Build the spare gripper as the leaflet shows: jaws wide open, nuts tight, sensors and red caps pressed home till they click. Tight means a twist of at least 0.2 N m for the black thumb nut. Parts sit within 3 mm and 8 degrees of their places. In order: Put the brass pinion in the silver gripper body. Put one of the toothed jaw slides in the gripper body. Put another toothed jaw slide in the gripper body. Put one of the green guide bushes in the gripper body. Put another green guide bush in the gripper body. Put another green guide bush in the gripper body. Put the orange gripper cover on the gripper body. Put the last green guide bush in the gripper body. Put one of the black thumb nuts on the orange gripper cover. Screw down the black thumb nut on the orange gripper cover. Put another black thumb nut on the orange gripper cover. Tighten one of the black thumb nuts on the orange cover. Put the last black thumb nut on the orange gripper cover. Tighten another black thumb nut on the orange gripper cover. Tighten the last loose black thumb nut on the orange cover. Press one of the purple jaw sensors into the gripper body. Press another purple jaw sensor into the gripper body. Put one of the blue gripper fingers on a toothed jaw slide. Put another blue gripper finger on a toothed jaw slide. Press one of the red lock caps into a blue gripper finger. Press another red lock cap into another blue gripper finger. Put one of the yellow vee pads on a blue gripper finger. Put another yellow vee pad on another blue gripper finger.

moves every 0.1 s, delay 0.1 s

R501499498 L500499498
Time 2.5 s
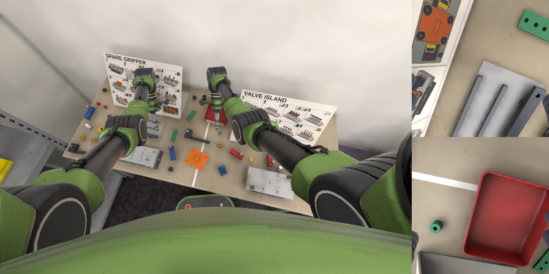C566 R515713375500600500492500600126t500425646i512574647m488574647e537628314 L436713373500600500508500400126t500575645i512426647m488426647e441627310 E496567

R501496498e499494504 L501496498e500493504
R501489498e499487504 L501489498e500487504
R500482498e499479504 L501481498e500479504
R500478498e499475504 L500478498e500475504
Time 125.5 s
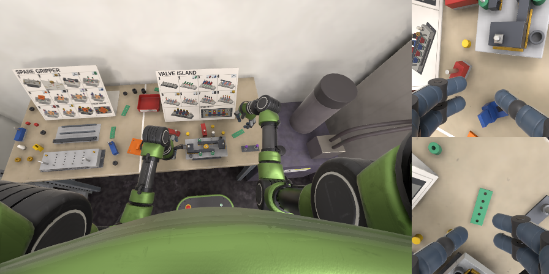C566 R550710362500600500578500438025t500478645i512521647m488521647e557653265 L461706329508586550501550414029t500524646i512477647m488477647e444653231 E496567

L445499509497537532500i500499500m500499500
L445499510492537530500
L446499511487537528500
L448499511481538523500
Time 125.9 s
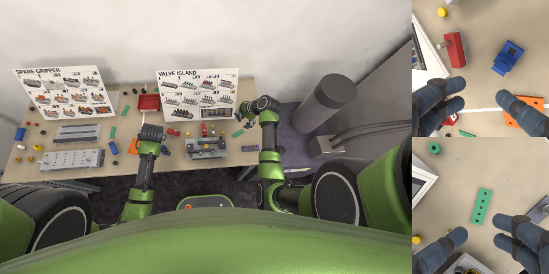C566 R550710362500600500578500438025t500478645i512521647m488521647e557653265 L442706332499588547446539425031t500525646i512476647m488476647e445654233 E496567

L449499511476538518500
L451501510473538512500
L452504510472538507500
L453514509476540503500
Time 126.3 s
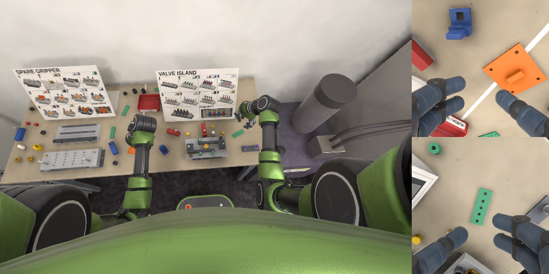C566 R550710362500600500578500438025t500478645i512521647m488521647e557653265 L424707336496597525412508454031t500525646i512476647m488476647e446654244 E496567

L456524509481542501500
L467536506489540500500
L480540503495535501500
L491531500500523501500
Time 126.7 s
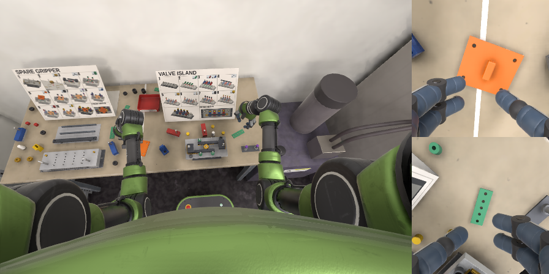C566 R550710362500600500578500438025t500478645i512521647m488521647e557653265 L409714338500600500400500500031t500525646i512476647m488476647e445654253 E496567

hold
L500505500
hold
L501500500500500500500
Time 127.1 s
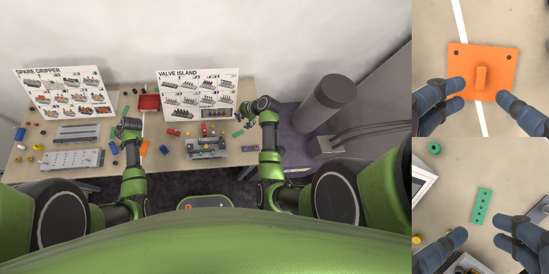C566 R550710362500600500578500438025t500478645i512521647m488521647e557653265 L407722338499600500402499520031t500525646i512476647m488476647e445654252 E496567

hold
hold
hold
hold
hold
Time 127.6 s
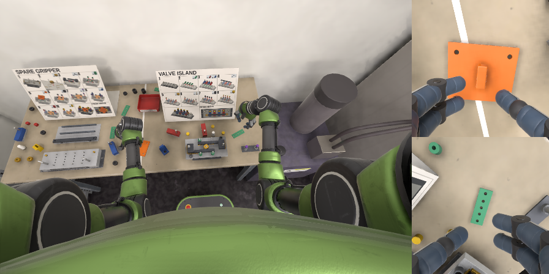C566 R550710362500600500578500438025t500478645i512521647m488521647e557653265 L407722338499600500402499520031t500525646i512476647m488476647e445654252 E496567

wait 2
L500509499
L499520500500500499500
L499529500
L499531500
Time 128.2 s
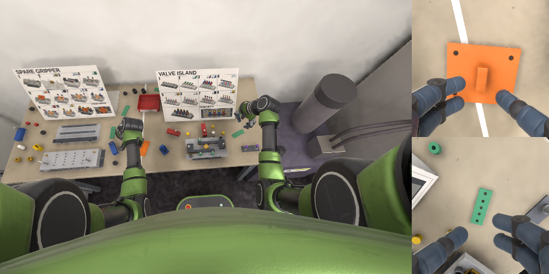C566 R550710362500600500578500438025t500478645i512521647m488521647e557653265 L407725338500600500402500520031t500525646i512476647m488476647e444654252 E496567

L500525499
L500517498
L500509499
L500504499
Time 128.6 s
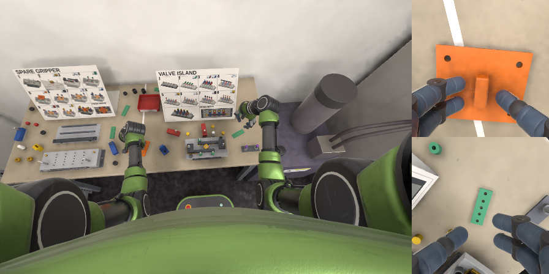C566 R550710362500600500578500438025t500478645i512521647m488521647e557653265 L407734338500600500402500520031t500525646i512476647m488476647e444654255 E496567

hold
hold
Lt500495500i500504500m500504500
Li500505500m500505500
Lt500494500i500505500m500505500
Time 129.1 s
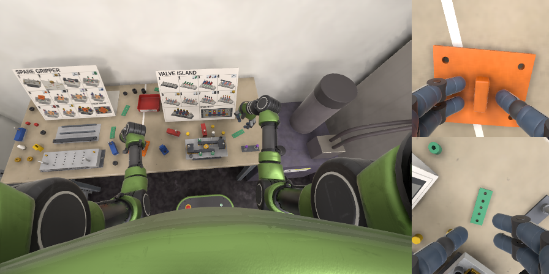C566 R550710362500600500578500438025t500478645i512521647m488521647e557653265 L407736339500600500402500520030t500524646i512477647m488477647e444654255 E496567

L501500499t500494500i500505500m500505500
Lt500494500i500505500m500505500
Lt500494500i500505500m500505500
Lt500494500i500505500m500505500
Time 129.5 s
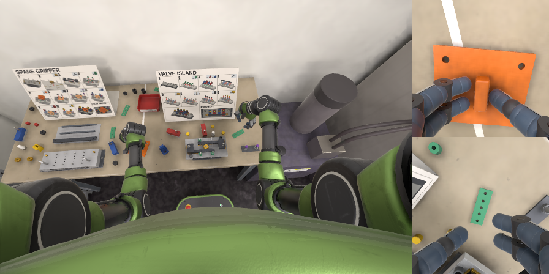C566 R550710362500600500578500438025t500478645i512521647m488521647e557653265 L407736339500600500402500520017t500517646i512483647m488483647e444654255 E496567

L500500499t500500499i500505500m500505500
Lt500498499i500501499m500501499
Lt500487494i500509496m500509496
Lt500475487i500517492m500517492
Lt500468481i500524488m500524488
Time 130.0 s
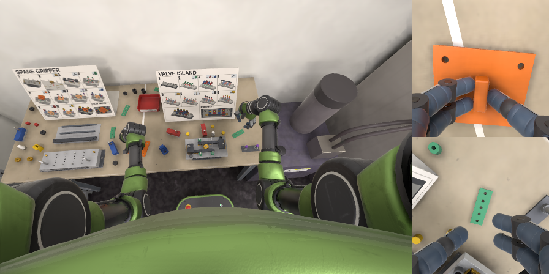C566 R550710362500600500578500438025t500478645i512521647m488521647e557653265 L407736339500600500402500520010t500514645i512486646m488487646e444654255 E496567

Lt500470482
Lt500471483
hold
hold
R502497524499512502500i500499500m500499500 L500479499
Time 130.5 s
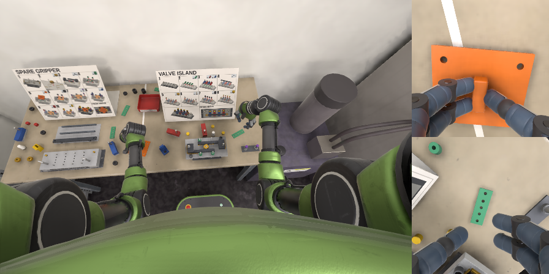C566 R550710362500600500578500438025t500478645i512521647m488521647e557653265 L407736339500600500402501520007t500512644i512487646m488487646e444654255 E496567

R506494549498523504500 L500458499
R512495569498531505500t500501500 L500441500
R518502571498533505500 L501436499
R521518560498532504500 L501439500
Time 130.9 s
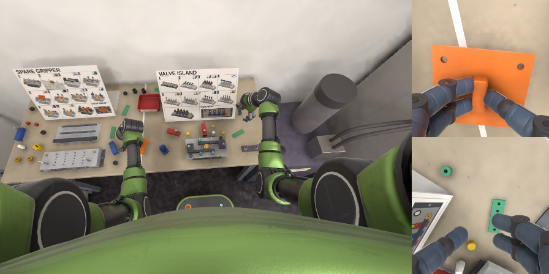C566 R552709376496600498563501423025t500478645i512520647m488520647e559651277 L407725339500600500402500520007t500511644i512487646m488487646e445654252 E496567

R519533545498530504500 L501447499
R503538524498523503500 L500465498
R487533509499515501500
R483520500500508500500
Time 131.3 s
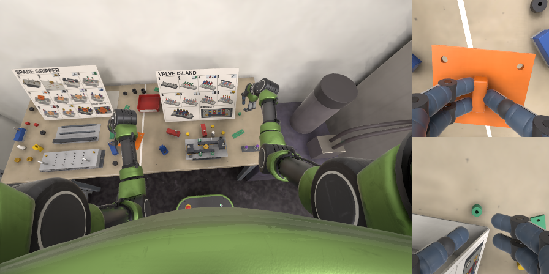C566 R557718393490599496532500405024t500479645i512520647m488520647e560645294 L407706338500600500402500520007t500511644i512487646m488487646e444654250 E496567

R489509498
hold
hold
hold
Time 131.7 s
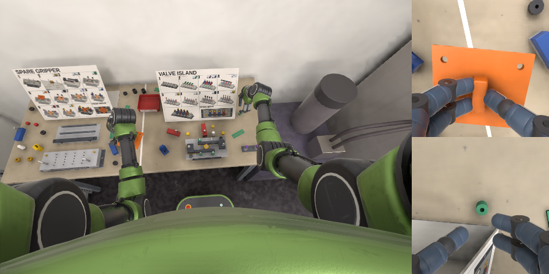C566 R553723394490599497525500403024t500479645i512520647m488520647e559644295 L407705338500600500402500520007t500511644i512487646m488487646e445654251 E496567

hold
hold
hold
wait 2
R501509498 Lt500472484i500525488m500524488
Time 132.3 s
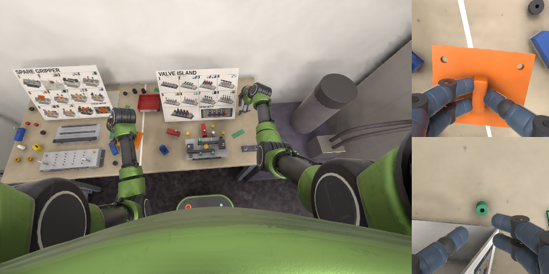C566 R553723394490599497526500403024t500479645i512520647m488520647e559644295 L407705338500600500402500520007t500511644i512487646m488487646e445654251 E496567

R502519498
R502529498
R501531499
R500526499
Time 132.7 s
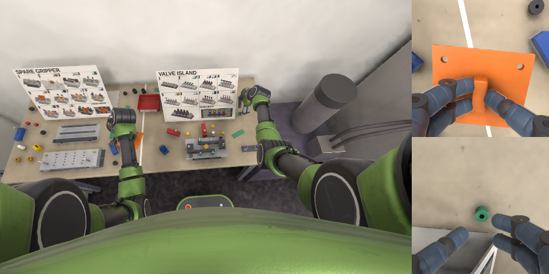C566 R553729393490599497526500403024t500479645i512520647m488520647e559643297 L407705338500600500402500520007t500511644i512487646m488487646e445654251 E496567

R500517498
R500508498
R500504498
hold
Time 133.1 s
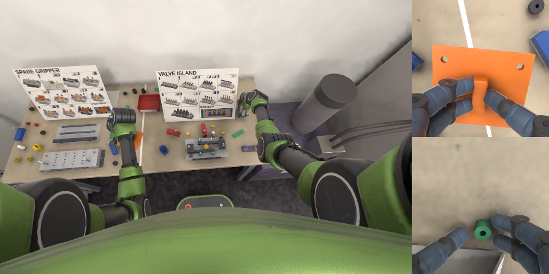C566 R553737393490599497526500403024t500479645i512520647m488520647e559641301 L407705338500600500402500520007t500511644i512487646m488487646e445654251 E496567

hold
hold
Rt500504500i500495500m500495500
Rt500505500
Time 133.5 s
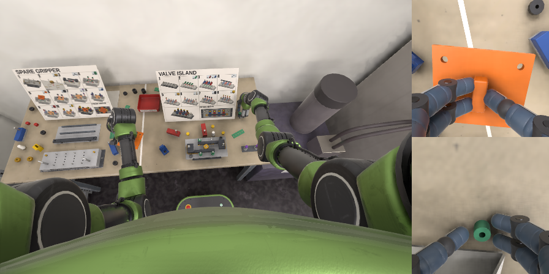C566 R553737393490599497526500403023t500479645i512520647m488520647e559640302 L407705338500600500402500520007t500511644i512487646m488487646e445654251 E496567

Ri500495500m500495500
Rt500505500i500495500m500494500
Rt500505500i500495500m500495500
Rt500505500i500495500m500494500
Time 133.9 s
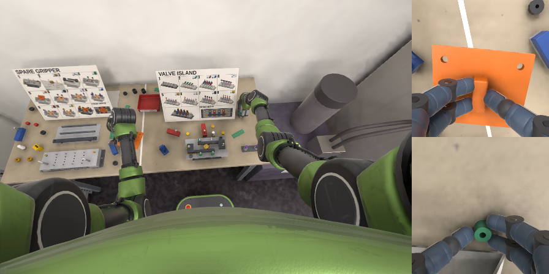C566 R553737393490599497526500403012t500485645i512514647m488513647e559640302 L407705338500600500402500520007t500511644i512487646m488487646e445654251 E496567

Rt500499500i500495500m500499500
Rt500503499i500497499m500497499
Rt500508496i500494497m500493497
Rt500514494i500492496m500490496
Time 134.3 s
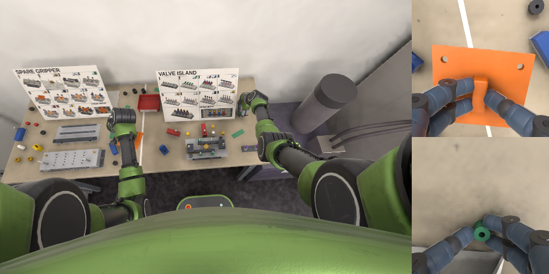C566 R553737393490599497526500403009t500486646i512512647m488511647e559640302 L407705338500600500402500520007t500511644i512487646m488487646e445654251 E496567

hold
Ri500492497m500490496
R500497499i500491496
R500485499 Lt500473485i500525487m500525487
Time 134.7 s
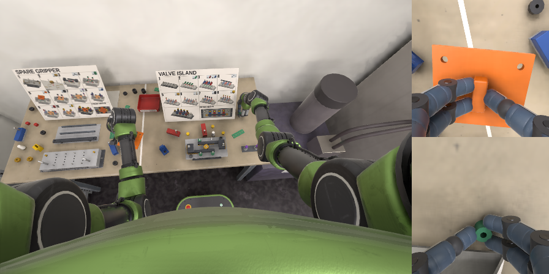C566 R553737393490599497526500403006t500488645i512511646m488511647e559640302 L407705338500600500402500520007t500511644i512487646m488487646e445654251 E496567

R502470499501499500500
R513455499500495499500
R521445498500491499500
R507441490499487499500
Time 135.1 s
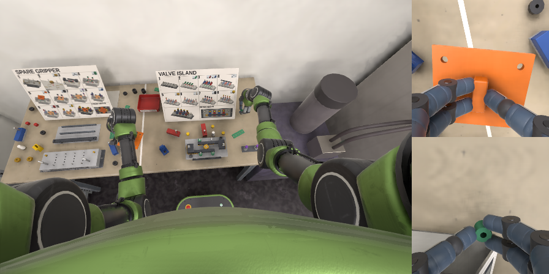C566 R556726393490600497529500404006t500488645i512511646m488511647e560643297 L407705338500600500402500520007t500512644i512487646m488487646e445654251 E496567

R484444479499485499500
R467456461499484499500
R460470445499483499500
R460485432498482499500
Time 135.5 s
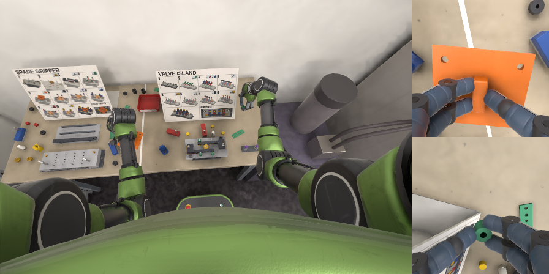C566 R551709385493600496545499411006t500488645i512511646m488511647e558647287 L407705338500600500402500520007t500512644i512487646m488487646e444654251 E496567

R460495427498481499500 L500498498
R458501427497481500500
R453504432497481500500
R443505444497481500500
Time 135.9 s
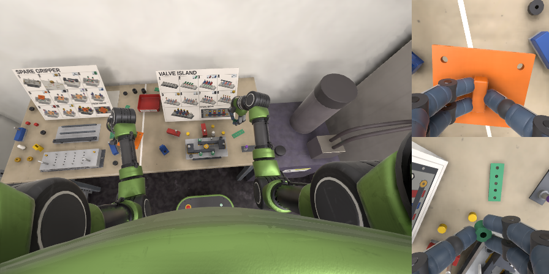C566 R537706361496600493564497423006t500488645i512511646m488511647e556653268 L407705338500600500402500520007t500512644i512487646m488487646e445654251 E496567

R435507457498481500500
R436512472498483501500
R444516482498487501500
R463513490498492501500
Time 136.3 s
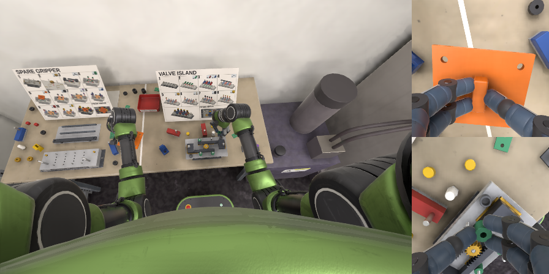C566 R516709347498599490579495438006t500488645i512511646m488511647e555654259 L407705339500600500402500520007t500512644i512487646m488487646e445654251 E496567

hold
hold
hold
hold
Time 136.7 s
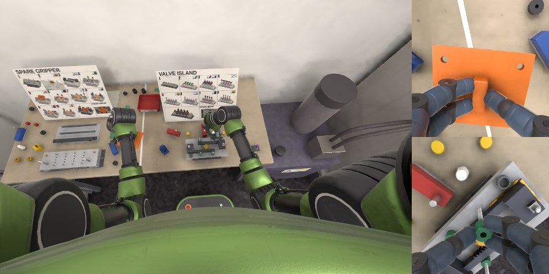C566 R509712345498599488582495442006t500488645i512511646m488511647e554654260 L407705338500600500402500520007t500512644i512487646m488487646e445654251 E496567

R500506499i500491497m500489495
R499511500
R499511500
R500507500
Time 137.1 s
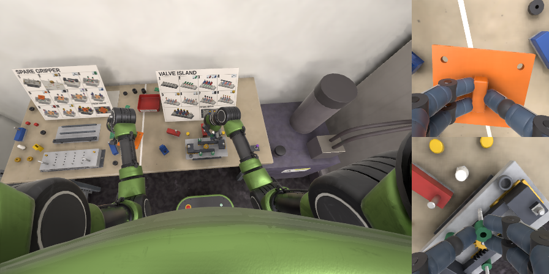C566 R509714346498599488582495442006t500488645i512511646m488510646e554654261 L407705339500600500402500520007t500512644i512487646m488487646e445654251 E496567

R501506499
R501506499
hold
hold
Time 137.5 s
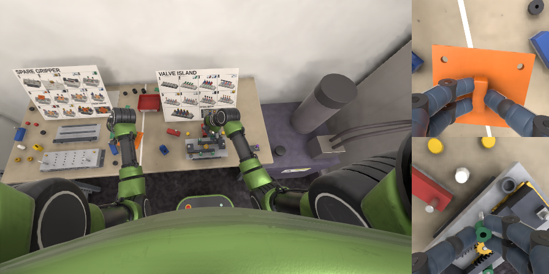C566 R509717346498599488582495442006t500488645i512511646m488510646e554654261 L407705339500600500402500520007t500512644i512487646m488487646e445654251 E496567

R500500499
hold
hold
R501507499
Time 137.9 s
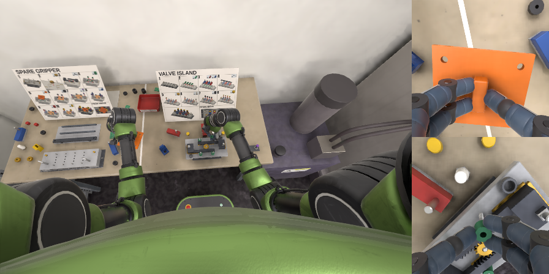C566 R509717346498599488582495442006t500488645i512511646m488510646e554654261 L407705339500600500402500520007t500512644i512487646m488487646e445654251 E496567

R501514500
R500515500
R500509500t500508497i500493497m500492497
Rt500503499i500498499m500497499
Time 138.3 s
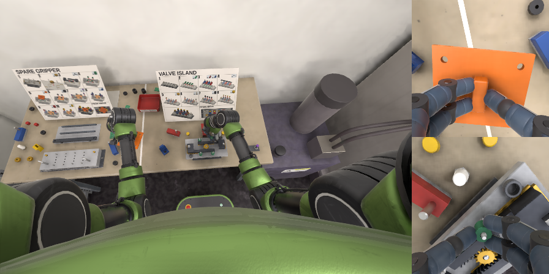C566 R509721346498599488582495442006t500488644i512512646m488511646e553654262 L407705339500600500402500520007t500512644i512487646m488487646e445654251 E496567

R501501500t500499500i500501500m500501500
Rt500497500i500502500m500502500 Lt500474486
Rt500496500i500503500m500502500
Rt500496500i500504500m500503500
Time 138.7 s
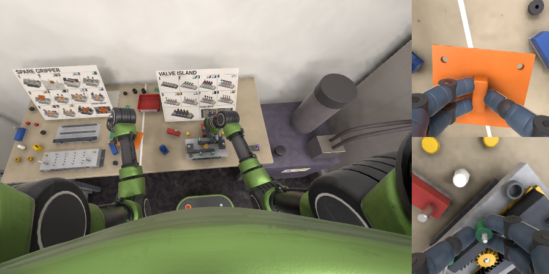C566 R509722346498599488582495442010t500486645i512514647m488513647e553654262 L407705339500600500402500520007t500512644i512487646m488487646e445654251 E496567

Rt500493500i500508500m500508499
Rt500494501i500506500m500509499
Rm500507500
Rm500502500
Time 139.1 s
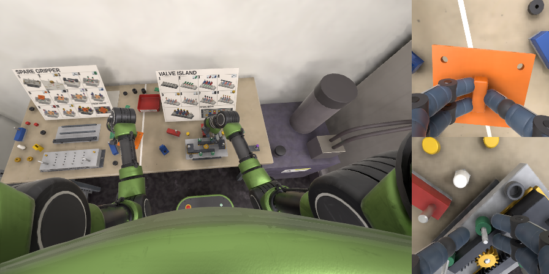C566 R509722346498599488582495442024t500480645i512520647m488521646e553654262 L407705339500600500402500520007t500512644i512487646m488487646e445654251 E496567

Rt500499500
hold
Rm500499500
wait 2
R500483499 L525498498500510500500
R502468501501499500500 L551497496500521500500
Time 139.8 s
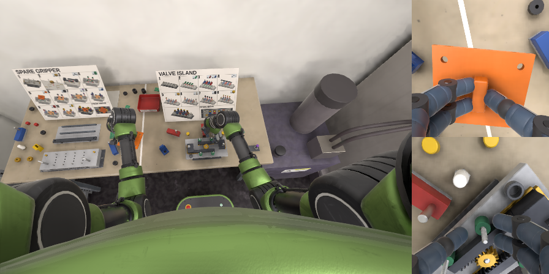C566 R509721346498599488582495442026t500478645i512521647m488521646e554654261 L409705338500600500403500523007t500512644i512487646m488487646e445654250 E496567

R509460509503498500500 L571496495500529500500
R519465519505497500500 L577495494500531500500
R528479531506496500500 L579495494500532500500
R533493537507495499500 L579496495500533499500i500526486
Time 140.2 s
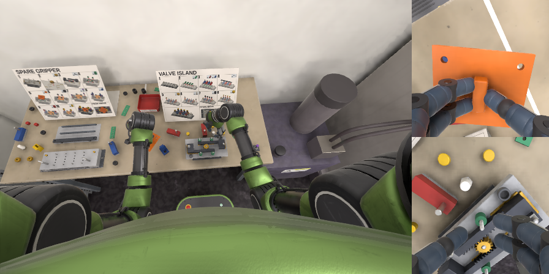C566 R513709351498600492583497444026t500478645i512521647m488521646e554654262 L431704338500600499414500551007t500512644i512487646m488487646e446654244 E496567

R532502537506495499500 L579496495499533499500
R528504532505496499500 L579496495499533499500
R518503520504498499500 L579496494499533499500
R509501508502499499500 L579496494499533498500
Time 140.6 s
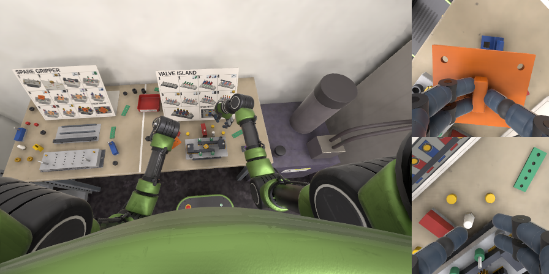C566 R523710363499600499586500449026t500478645i512521647m488521646e553653269 L458703336499600498441500581007t500512644i512487646m488487646e445654240 E496567

L579499494499533498500
L576504494500532498500
L561516495500528498500
L543526497500522498500
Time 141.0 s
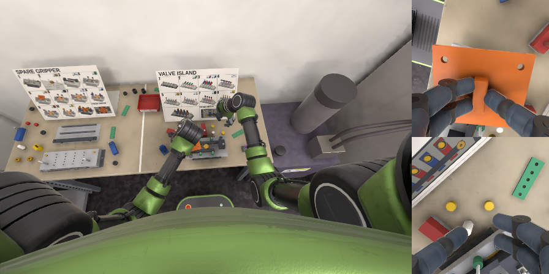C566 R524710364500600500586500449026t500478645i512521647m488521646e553653270 L485704334499600498476502597007t500512644i512487646m488487646e446654244 E496567

L523522498499513499500
L510512499500506499500
L502503499500502499500
hold
